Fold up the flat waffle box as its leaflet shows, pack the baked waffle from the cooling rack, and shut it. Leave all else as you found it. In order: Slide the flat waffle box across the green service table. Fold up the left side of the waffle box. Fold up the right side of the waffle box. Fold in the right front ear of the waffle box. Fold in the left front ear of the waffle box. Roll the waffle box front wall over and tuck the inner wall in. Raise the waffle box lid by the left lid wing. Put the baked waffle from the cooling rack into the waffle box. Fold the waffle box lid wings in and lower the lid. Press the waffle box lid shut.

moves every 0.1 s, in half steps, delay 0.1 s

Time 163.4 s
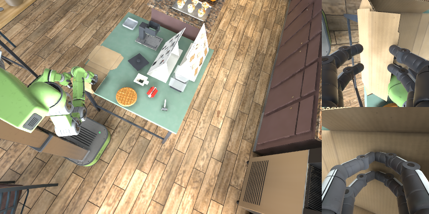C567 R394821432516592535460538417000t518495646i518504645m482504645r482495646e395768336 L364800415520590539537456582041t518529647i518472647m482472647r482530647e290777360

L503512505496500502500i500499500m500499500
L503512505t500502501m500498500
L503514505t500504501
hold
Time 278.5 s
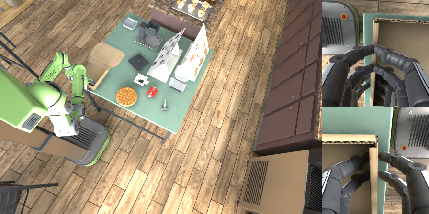C567 R385820414500600502459501409010t519487646i518513645m482513645r482485646e394764338 L363809426503600501540498592000t518503645i518493645m482493646r482503644e312771374

Rt500498500i500502500m500502500r500498500
Rt500498500
Rt500495500i500504500m500504500r500496500
Rt500494501i500504501m500504501r500495501
Rt500493501i500504501m500504501r500494501
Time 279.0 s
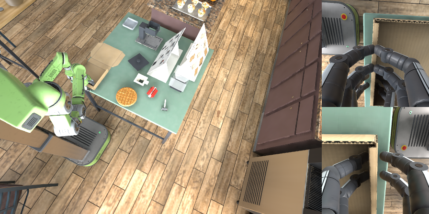C567 R385821414500600502459501409016t519484645i518515646m482515645r482483645e394764338 L363809426503600501540498592000t518503645i518493645m482493646r482503644e312771374

Rr500494501
Rt500494501i500503500m500503500r500493500
Rr500494501
Rt500495501i500503500m500503500r500495501
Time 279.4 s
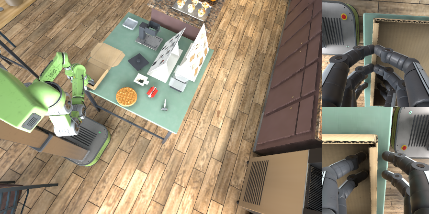C567 R385820414500600502459502409025t519478646i518519646m482519646r482477646e394764338 L363809426503600501540498592000t518503645i518494645m482493646r482503644e312771374

Rt500498501r500499501
R502504504498500501500t500501500i500498500m500498500r500502500
Rt500506499i500491498m500491498r500508498
Rt500510497i500486495m500486495r500514496
Rt500511497i500487495m500487495r500514496
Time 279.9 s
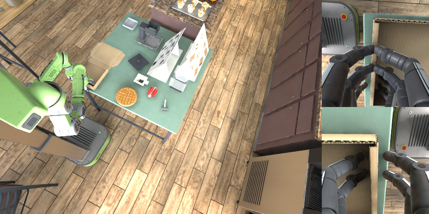C567 R385820415499600502459501409021t519479646i518516646m482516645r482480645e394764339 L363809426503600501540498592000t518503645i518493645m482493646r482503644e312771374

Rt500497501i500508502m500508502r500497502
Ri500512504r500492503
Ri500514504m500514504r500491503
Ri500505502m500506502
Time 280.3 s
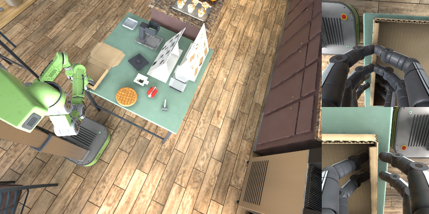C567 R385820414499600501459501409019t519482645i518517645m482516645r482483645e394764339 L363809426503600501540498592000t518503645i518494645m482493646r482504644e312771374

Rt500497501i500501500m500501500r500495501
R504496503m500499500
R504482503r500496501
R503470505t500500501r500500501
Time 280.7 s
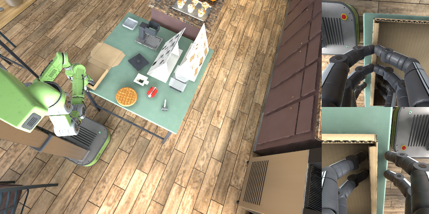C567 R385819414499600501459501409028t519478647i518522647m482522647r482477647e394763339 L363809426503600501540498592000t518503645i518494645m482493646r482503644e312771374

R503464505t500501500r500502500
R503466505t500503499i500497499m500497499r500504499
R502468504t500501499i500499500m500499500r500502499
R502470504498500501500t500503499i500497499m500497499r500504499
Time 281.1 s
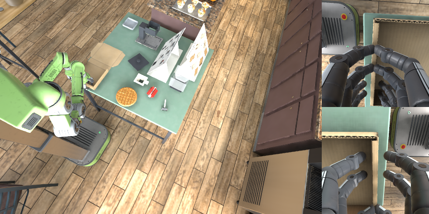C567 R385813415499600502459501409027t519479647i518521646m482521647r482478647e394761339 L363809426503600501540498592000t518503645i518494645m482493646r482503644e312771374

R501468506t500506499i500493498m500493498r500508498
R501476506t500504500i500496500m500496500r500504500
R502488508t500502500i500497500m500497500r500503500
R502498508t500508497i500488496m500488496r500512496
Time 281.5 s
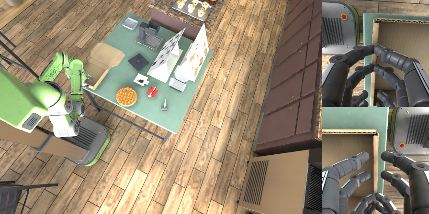C567 R385806415499600501459501409016t519484646i518516645m482516645r482484645e394758341 L363809426503600501540498592000t518503645i518494645m482493646r482503644e312771374

R503500507t500503501i500498501m500498501r500503501
R503500507t500502501i500498501m500498501r500502501
R503500507t500500502i500501503m500501503r500500503
Rt500504501i500497501m500497501r500503501
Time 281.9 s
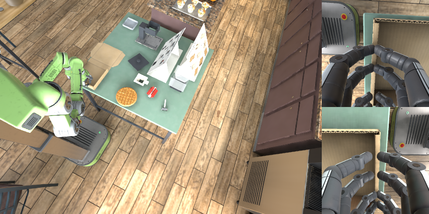C567 R386805416499600501459501409009t519487646i518512646m482512646r482488646e394758342 L363809426503600501540498592000t518503645i518494645m482493646r482503644e312771374

Rm500496500r500505500
R502504504t500505500i500495500m500495500r500506500
Rt500506500i500495500m500495500r500505500
Rt500503499i500497499m500497499r500503499
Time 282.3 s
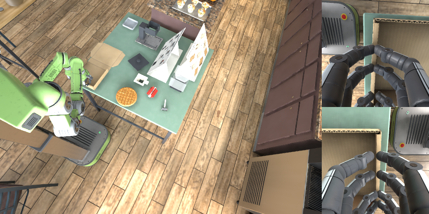C567 R386805416499600501459501409001t519492647i518509647m482508647r482492647e394758342 L363809426503600501540498592000t518503645i518494645m482493646r482504644e312771374

R502504504t500510496i500487494m500486494r500514494
Rt500519490i500474485m500474485r500527485
Rt500526484i500464475m500464475r500537474
Rt500525484i500464475m500464475r500536474
